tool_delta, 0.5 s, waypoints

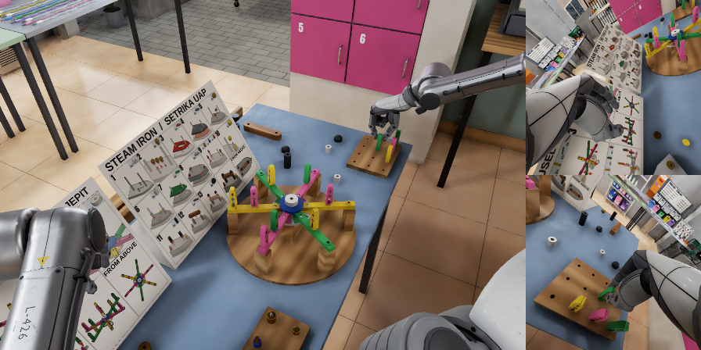R 342 737 1024, 0 100 0, -87 0 48, 0, tips 17 39 134, 18 61 135, 7 47 76, -11 43 67. L -288 560 405, 0 100 0, 7 0 -100, 32, tips 15 -27 134, 25 -75 135, 7 -75 135, -11 -44 71. Base. Camera 804, -1 66 76, 100 2 0

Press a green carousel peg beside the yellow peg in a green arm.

R501499488t503526489i504475488m500500494r500501494 L500500500500500500499t500501500i500501500m500500500r500500500 B500500500
